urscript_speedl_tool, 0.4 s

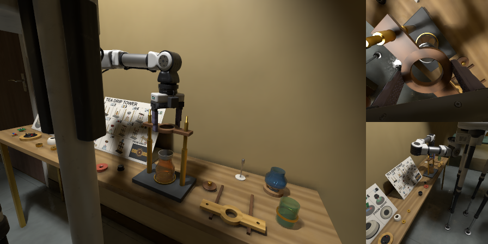R -47 192 597, 0 100 0, 81 0 58, 83. Base. Camera 432, 2 28 96, 100 -6 0

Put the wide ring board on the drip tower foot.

speedl(in_tool([0.000, 0.000, 0.026, 0.00, 0.00, 0.00]), a=5)
rq_move(93)
set_base([0.000, 0.000, 0.000])
